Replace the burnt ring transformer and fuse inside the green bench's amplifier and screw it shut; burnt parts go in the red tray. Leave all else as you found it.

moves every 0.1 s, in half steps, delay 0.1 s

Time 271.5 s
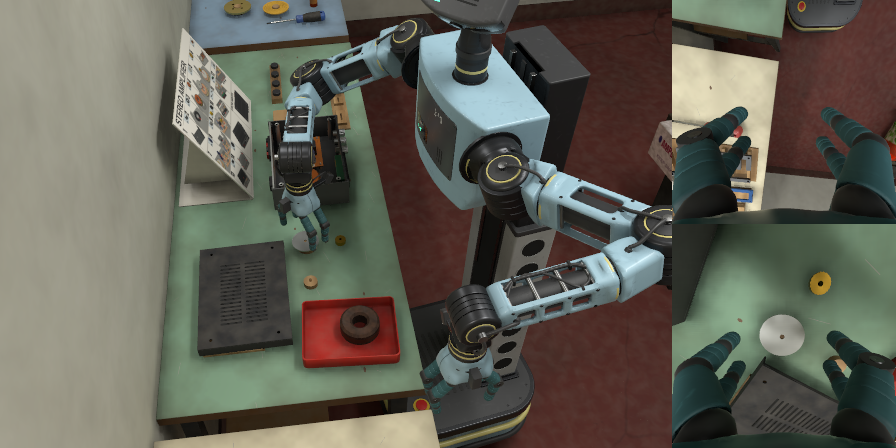C547 R477786514500600500566500425090t518447631i519553631m481554631r481447631e484739590 L549758391501600501597499524076t519546631i519454631m481454631r481546632e621691414

R501500504
hold
R499502506
hold
hold
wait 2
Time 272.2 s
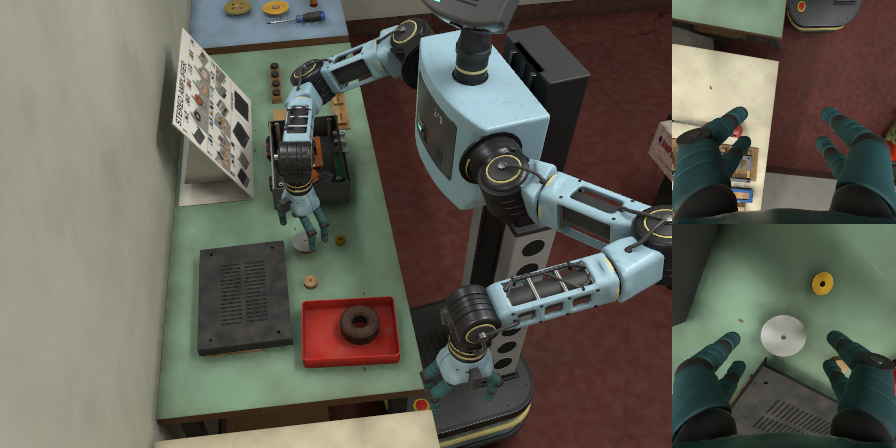C547 R477786515500600500566500425090t518447631i519553631m481554631r481447631e484739590 L549758391501600501597499524076t519546631i519454631m481454631r481546632e621691414

R503514504t500512500i500489500m500490500r500511500
R503530504t500513500i500487500m500489500r500512500
R501540506t500512500i500488500m500489500r500512500
R501538506i500495500m500496500r500504500
R502532508i500497500m500496500r500504500
R501524506t500502500i500497500
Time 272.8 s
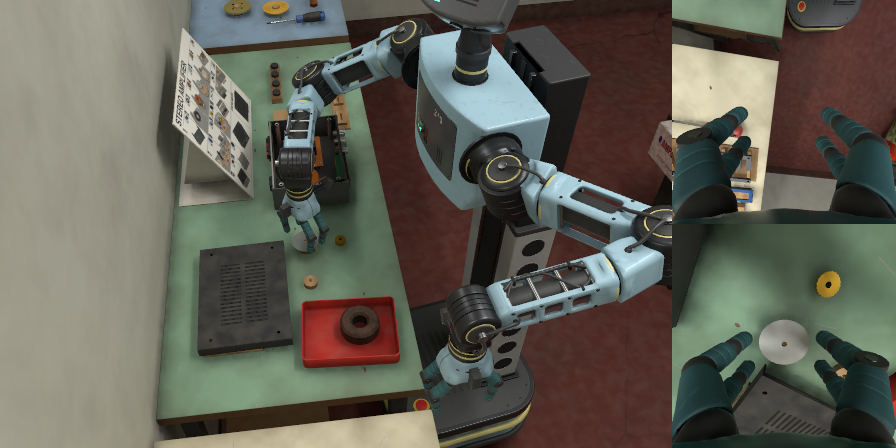C547 R477791515500600500566500425066t518459631i519541631m481543631r481458631e485740591 L549758391501600501597499524076t519546631i519454631m481454631r481546632e621691414

Rt500508499i500488499m500489499r500512499
Rt500502500i500496500m500497500r500503500
R500502502t500498500i500502500r500499500
Rr500496500
Ri500504500
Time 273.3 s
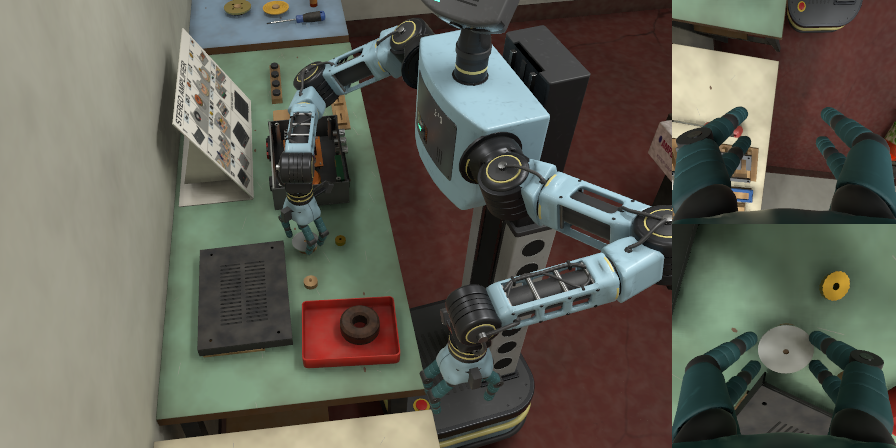C547 R477795516500600500566500425053t518465631i519534631m481537631r481465631e486741591 L549758391501600501597499524076t519546631i519454631m481454631r481546632e621691414

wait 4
R502498502
hold
hold
Rt500505500i500495500m500495499r500505500
hold
Rt500505500i500495500m500495500r500505500
Rt500505500i500495500m500495500r500505500
